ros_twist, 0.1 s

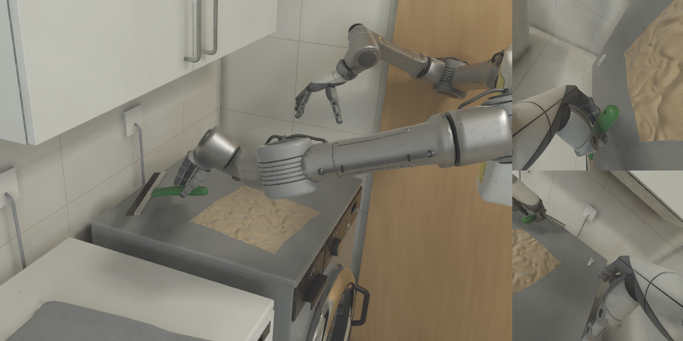R 596 -317 205, 0 0 -100, 100 0 0, 104, tips 9 -10 133, 25 112 135, 7 113 135, -11 113 131. L 828 55 78, 48 15 -86, -40 92 -7, 24, tips 16 -32 133, 24 -71 134, 7 -73 136, -11 -66 131. Camera 135 1238 787, 35 -83 -43, -91 -40 4

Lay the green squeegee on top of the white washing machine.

right_twist: {linear: {x: 0.000, y: 0.001, z: 0.000}, angular: {x: 0.00, y: 0.00, z: 0.00}}
right_gripper: {position: 0.104}
right_thumb: {thumb_x: 0.000, thumb_y: 0.000, thumb_z: 0.000}
right_index: {index_x: 0.000, index_y: 0.000, index_z: 0.000}
right_middle: {middle_x: 0.000, middle_y: 0.000, middle_z: 0.000}
right_ring: {ring_x: 0.000, ring_y: 0.000, ring_z: 0.000}
left_twist: {linear: {x: 0.006, y: 0.160, z: 0.009}, angular: {x: 0.04, y: -0.09, z: 0.68}}
left_gripper: {position: 0.009}
left_thumb: {thumb_x: 0.000, thumb_y: 0.000, thumb_z: 0.000}
left_index: {index_x: 0.000, index_y: 0.000, index_z: 0.000}
left_middle: {middle_x: 0.000, middle_y: 0.000, middle_z: 0.000}
left_ring: {ring_x: 0.000, ring_y: 0.000, ring_z: 0.000}
